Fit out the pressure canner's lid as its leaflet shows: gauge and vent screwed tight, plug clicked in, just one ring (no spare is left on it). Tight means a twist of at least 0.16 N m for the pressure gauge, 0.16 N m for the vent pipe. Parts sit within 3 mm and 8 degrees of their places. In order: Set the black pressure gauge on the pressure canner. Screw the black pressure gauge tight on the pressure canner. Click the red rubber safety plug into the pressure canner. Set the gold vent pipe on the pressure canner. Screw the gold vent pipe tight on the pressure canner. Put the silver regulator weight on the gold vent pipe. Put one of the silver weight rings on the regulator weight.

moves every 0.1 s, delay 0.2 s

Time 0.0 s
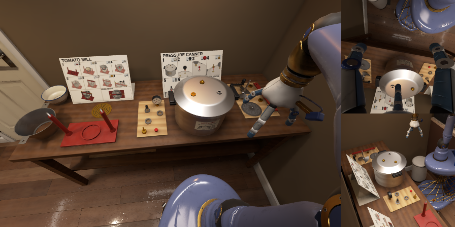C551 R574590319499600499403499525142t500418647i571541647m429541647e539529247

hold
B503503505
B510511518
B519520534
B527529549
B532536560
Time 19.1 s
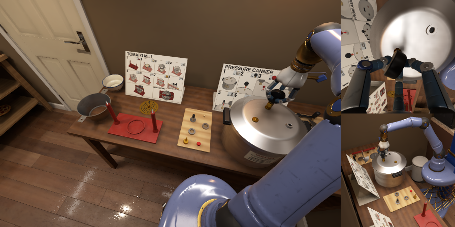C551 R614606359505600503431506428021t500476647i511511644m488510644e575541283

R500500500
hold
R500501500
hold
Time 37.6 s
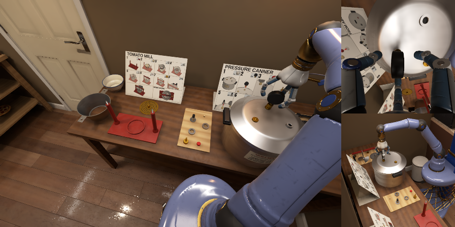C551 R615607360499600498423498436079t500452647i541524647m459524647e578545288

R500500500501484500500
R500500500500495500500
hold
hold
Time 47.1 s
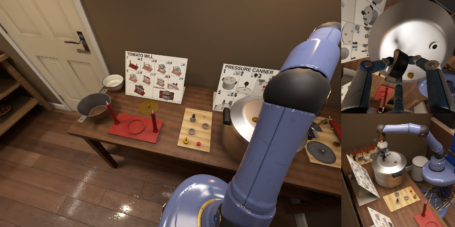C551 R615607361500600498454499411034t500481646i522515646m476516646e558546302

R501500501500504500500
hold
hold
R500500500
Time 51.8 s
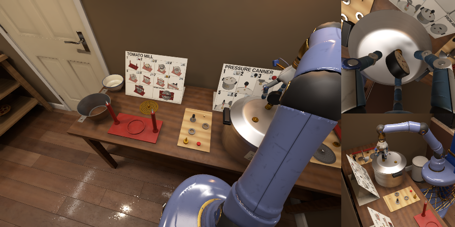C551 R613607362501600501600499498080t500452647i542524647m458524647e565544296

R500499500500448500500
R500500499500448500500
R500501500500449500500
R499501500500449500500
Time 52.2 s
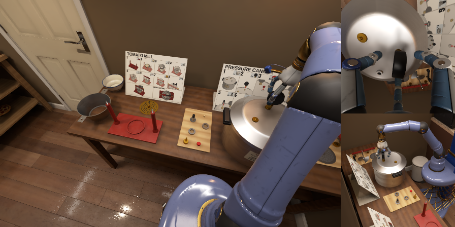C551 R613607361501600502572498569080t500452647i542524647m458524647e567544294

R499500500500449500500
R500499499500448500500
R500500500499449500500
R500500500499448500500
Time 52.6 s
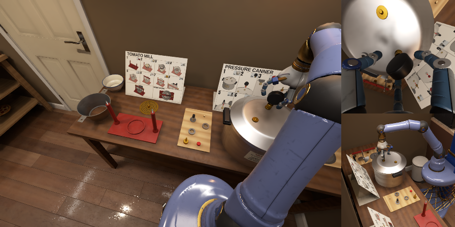C551 R612607360499600502502498600080t500452647i542524647m458524647e570543292

R500500501500448500500
R500500500500449500500
R499500500500449500500
R500499500500448500500
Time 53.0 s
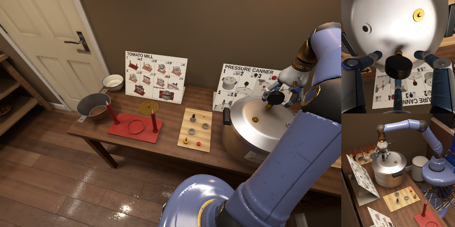C551 R613607359499600500431499572080t500452647i542524647m458524647e572544291

R500499500500449500500
R500500500500448500500
R501500499500448500500
R501499499500448500500
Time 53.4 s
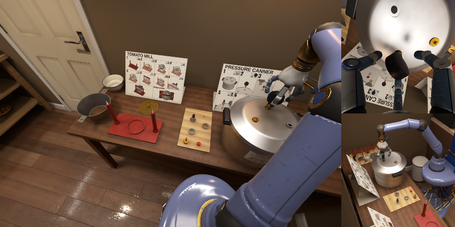C551 R614607359499600499400499503080t500452647i542524647m458524647e575544289

R500499500500451500500
R499500500500460500500
R499500500500471500500
R499499500500484500500
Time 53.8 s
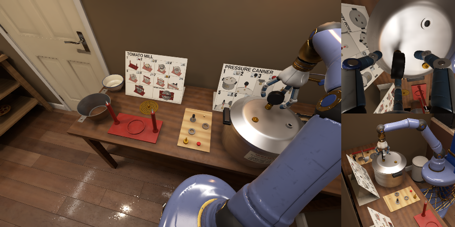C551 R615607360500600498425499433080t500452647i542524647m458524647e578545288

hold
hold
R500500500t500503500i497499500m502499500
Rt500505500i496498500m504498500
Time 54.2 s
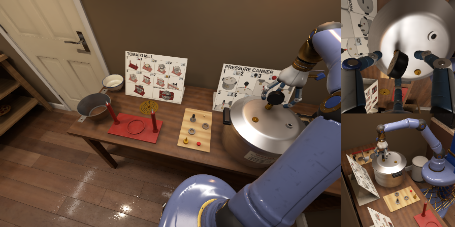C551 R615607360500600498440499420080t500452647i542524647m458524647e578545287

Rt500505500i496498500m504498500
Rt500505500i496497500m504497500
Rt500505500i496497500m504497500
Rt500505500i496498500m505497500
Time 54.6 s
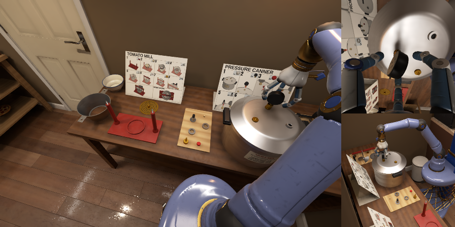C551 R615607360500600498440499420071t500457647i538522647m462522647e578545287

Rt500505500i495498500m505498500
Rt500505500i495498500m505498500
Rt500505500i495497500m505497500
Rt500505500i496497500m505497500
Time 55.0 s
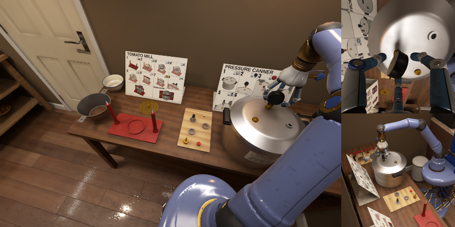C551 R615607360500600498440499420058t500464647i533519647m468519647e578545287

Rt500505500i496497500m505497500
Rt500505500i495497500m500499500
Rt500505500i495497500
Rt500505500i500500499m499500499
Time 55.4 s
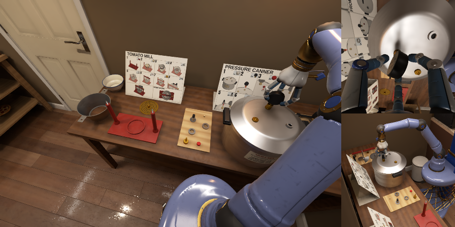C551 R615607360500600498440499420048t500470647i528516647m471517647e578545288

Rt500505500i501500499
Rt500505500
Rt500505500
Rt500505500
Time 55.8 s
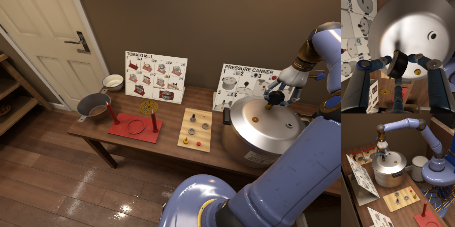C551 R615607360500600498440499420044t500477647i528517646m470518646e578545287

Rt500505500
Rt500502499i498498499m502498499
Rt500504497i493496498m507495498
Rt500507496i489493497m511493497
Rt500508497i490493497m511493497
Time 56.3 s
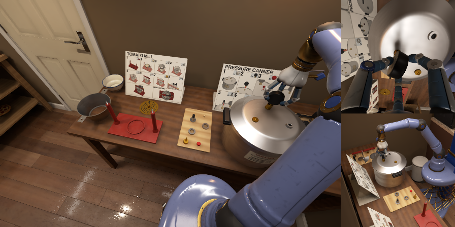C551 R615607360500600498440499420041t500480646i527516646m471517646e578545287

Rt500509496
Rt500510496i495493498m505493498
Ri496493498m503493498
Ri496492498m503492498
hold
hold
hold
Ri497491498m502491499
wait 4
Ri498491498m501491498
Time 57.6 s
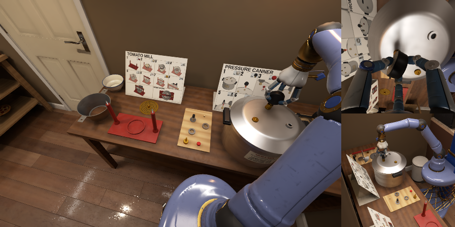C551 R615607360500600498440499420034t500480646i522515646m476516646e578545288

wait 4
R501500501500508500500
R500500500500519500500
R501500501500530500500
R501500501500537500500
R501500501500541500500
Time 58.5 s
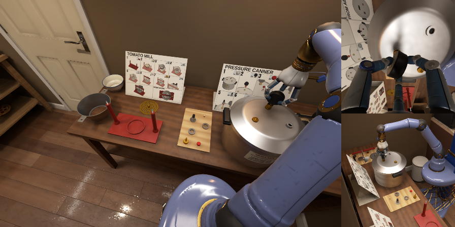C551 R615607360500600498422499438034t500480646i522515646m476516646e577544288

R501500501500542500500
R502500501500542500500
R502500501500542500500
R502500500500542500500
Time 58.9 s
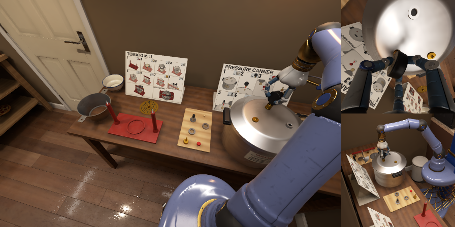C551 R614607359498600499400498495034t500480646i522515646m476516646e575544289

R502500500500542499500
R502500499500542499500
R502500499500542500500
R502500499500542500500
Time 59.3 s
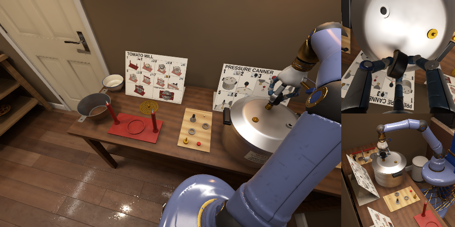C551 R613607359499600500416499554034t500480646i522515646m476516646e573544290

R502500498500542500500
R502500498500542500500
R502500498500543500500
R502500498499543500500
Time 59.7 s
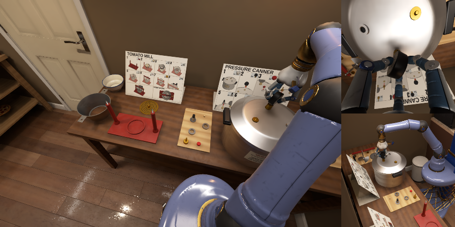C551 R612607360499600501464498593034t500480646i522515646m476516646e570543291

R502500498499542500500
R501500497500542500500
R500500497500542500500
R500500497500542500500
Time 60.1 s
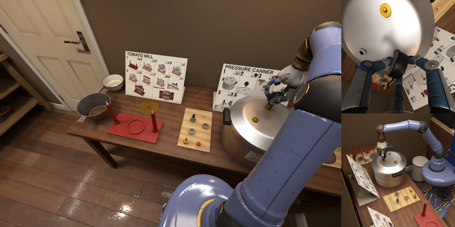C551 R612607361500600502526498597034t500481646i522515646m476517646e568544293

R500500497500542500500
R500500497500542500500
R499500498499542500500t500510496m499490499
R499500498499542501500
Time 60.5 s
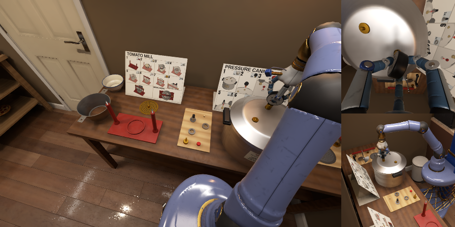C551 R612607362501600502578498563034t500481646i523515646m477517646e566544294

R499500498500542500500
R499500498500542500500
R499500498500542500500
R498500499500542500500
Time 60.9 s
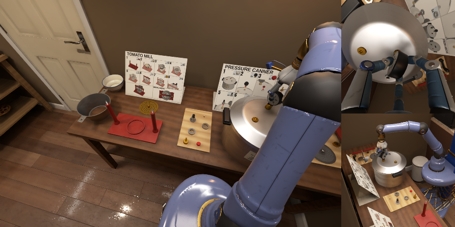C551 R613607362501600501600498506034t500481646i523515646m477517646e565544296

R498500499500542500500
R498500499500542500500
R499500499500542500500
R499500500500542501500
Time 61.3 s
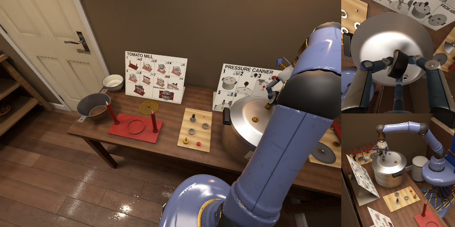C551 R614607362502600500584498445034t500481646i523515646m476516646e562544298

R498500500500542501500
R498501500500541500500
R498501501500541500500
R499501501500542500500
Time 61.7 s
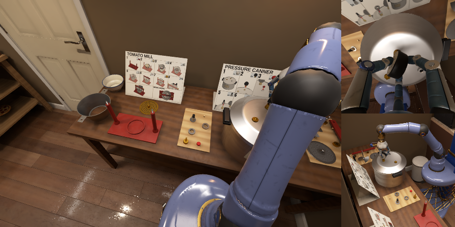C551 R615607362501600499536499407034t500480647i522515646m476516646e561545299

R499501501500542500500
R499501502500542500500
R500501502500540500500
R500501502500533500500
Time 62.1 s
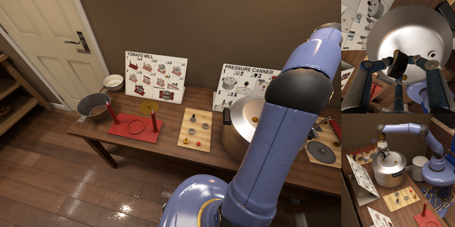C551 R616607361501600499474499404034t500481646i522515646m476516646e559546301

R499501502500524500500
R500501502500513500500
hold
hold
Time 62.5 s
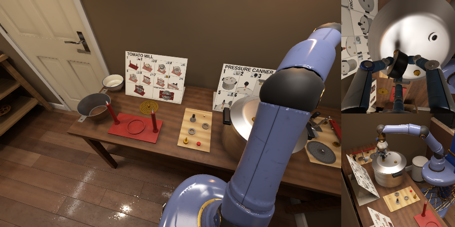C551 R615607360500600498441499420034t500481646i522515646m476516646e557546303

R500500501
hold
hold
hold
R500500500
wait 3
Ri497493498m501494499
Rt500505498i499496499m500496499
Rt500499500i501500500m499500500
Ri501500500m499500500
Rt500499500i502500500m498500500
Rt500498500i502501500m497501500
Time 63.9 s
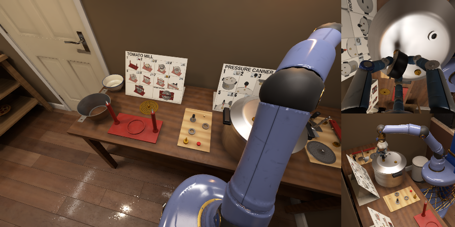C551 R615607360500600499440499420037t500479647i523516646m476517646e557546302

Rt500497500i504501500m496501500
Rt500486500i510504501m490504501
Rt500482500i515506501m486506501
Rt500480500i516508501m484508501
Rt500486500i512506500
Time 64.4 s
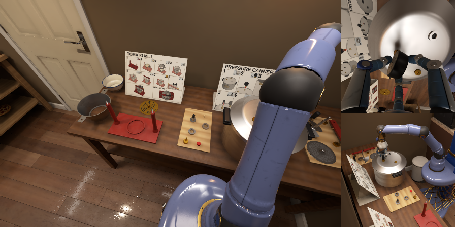C551 R615607360500600499440499420052t500469647i530519646m469520646e557546302

Ri505503500m495502500
Ri501500500m500499500
Ri499499500m502498500
hold
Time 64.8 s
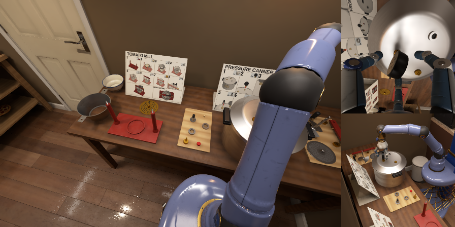C551 R615607360500600498440499420082t500452647i542525647m457525647e557546302

hold
R501500500500489500500
R501500501500476500500
R500500501500464500500
R500499500500454500500
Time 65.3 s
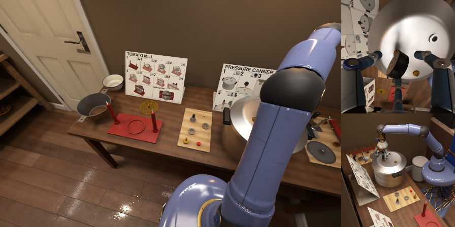C551 R615608361500600498455499411081t500452647i542524647m458524647e558546302

R500499500500449500500
R501500500500448500500
R501500500500448500500
R500500500500448500500
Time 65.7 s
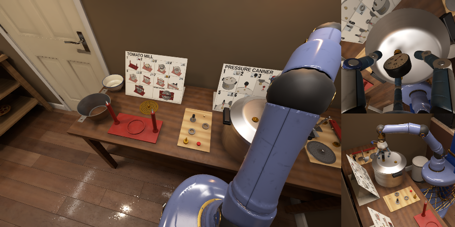C551 R615607362501600499527498404081t500452647i542524647m458524647e561545300

R500500500500448500500
R500500500500449500500
R500500500500449500500
R499500500500448501500
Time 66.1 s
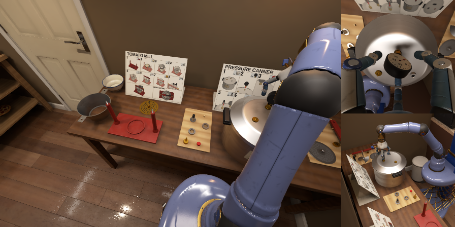C551 R614608362502600500587498451081t500452647i542524647m458524647e563545298

R499500500500448501500
R500500500500449500500
R500499500500449500500
R500499500500449500500
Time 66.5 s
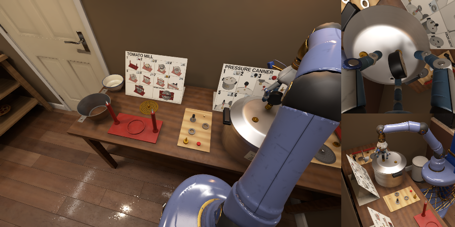C551 R613608362501600501596499527081t500452647i542524647m458524647e565544296

R500500500500448500500
R500500500500448500500
R501500500500448500500
R501500500500449500500
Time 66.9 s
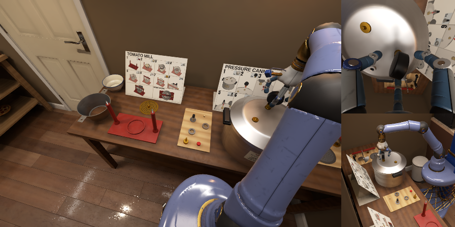C551 R612607361500600502549498587081t500452647i542524647m458524647e568544294

R500500499500449500500
R499500499500448500500
R500500499499449500500
R500500500499449500500
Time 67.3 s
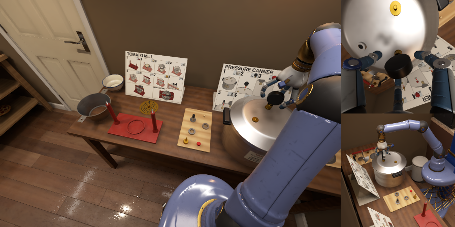C551 R613608360499600501473498596081t500452647i542524647m458524647e570543292

R500500500500448500500
R499500500500448500500
R500500500500449500500
R500500501500449500500
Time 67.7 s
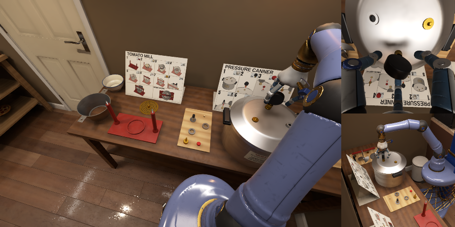C551 R614608359499600500413499549081t500452647i542524647m458524647e573544290

R500499500500449500500
R500499500500448500500
R500500500500448500500
R500500500500451500500
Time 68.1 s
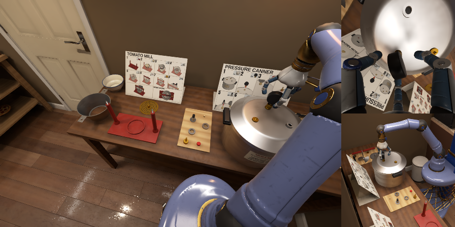C551 R615607360499600498404499473081t500452647i542524647m458524647e576544289

R500500500500459500500
R500500500500471500500
R500500500500485500500
R500500500500495500500
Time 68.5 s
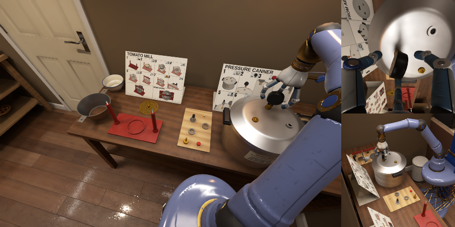C551 R615608361500600498437499422081t500452647i542524647m458524647e578545288

hold
hold
Rt500503500i498499500m502499500
Rt500505500i496497500m504498500
R500499499t500505500i496497500
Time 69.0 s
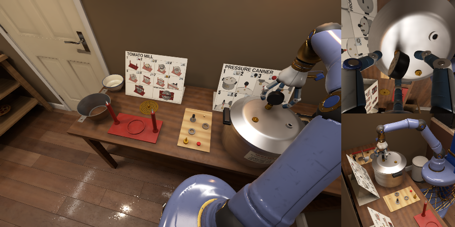C551 R615608361500600498441499420080t500452647i541524647m458524647e578545288

Rt500505500i496497500m504497500
Rt500506500i495498500m505497500
Rt500506500i495498500m505497500
Rt500506500i495498500m505497500
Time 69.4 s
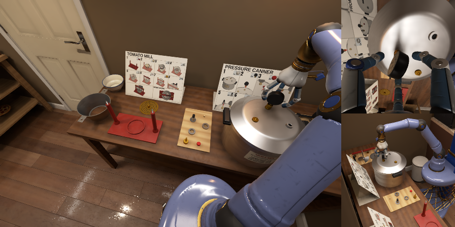C551 R615607360500600498440499420068t500459647i537521647m463521647e578545288

Rt500506500i495497500m505497500
Rt500506500i495497500m506497500
Rt500506500i495497500m506497500
R500500500t500506499i495497499m501499499
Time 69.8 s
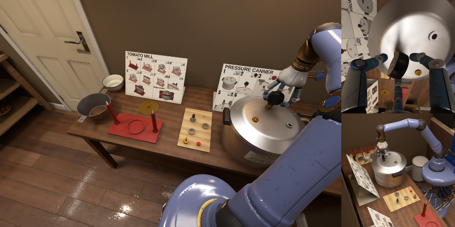C551 R615608360500600498440499420054t500467647i531518647m469518647e578545288

Rt500506500i499499500
Rt500506500
Rt500505500
Rt500506500
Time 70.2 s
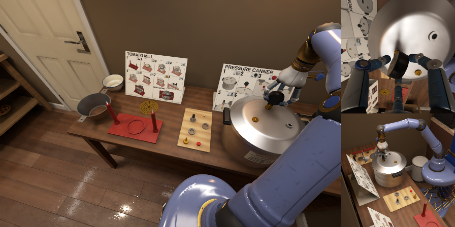C551 R615608360500600498440499420047t500475647i528517647m470518647e578545288

Rt500506500
Rt500505500
Rt500501500i498498500m501499500
Rt500504498i494496498m506496499
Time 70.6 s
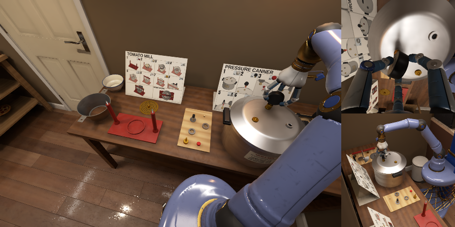C551 R615608360500600498440499420043t500481647i529517647m469518647e578545288

Rt500507496i489493496m510494497
Rt500509495i488492495m512493496
Rt500509496i491492496m510493496
Ri495493498m506492498
Ri496492498m503492498
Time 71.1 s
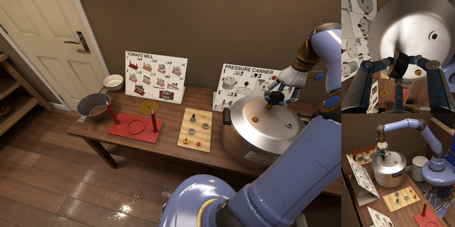C551 R615608360500600498440499420035t500481646i523516645m476517645e578545288

hold
hold
Ri497491498m502491498
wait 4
Ri498491498m501491498
hold
hold
Rm500491499
hold
hold
hold
R500499501500505500500
R500499501500511500500
R500499501500517500500
R500499500500522500500
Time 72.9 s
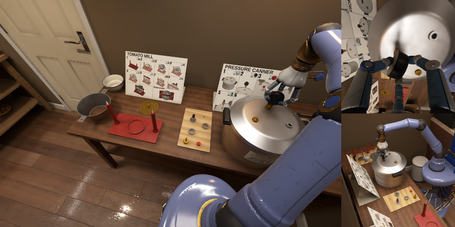C551 R615608360500600498436499423035t500481646i523516645m475517646e578545288

R500499501500524500500
R500500501500524500500
R501500501500524500500
R501499501500524500500
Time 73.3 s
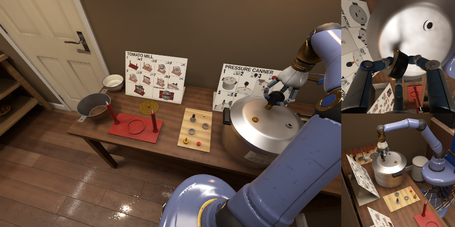C551 R615608360499600498415498447035t500481646i523515645m475517646e576544289

R501500500500524500500
R501500500500524500500
R501500500500524500500
R502499500500524500500i499491498
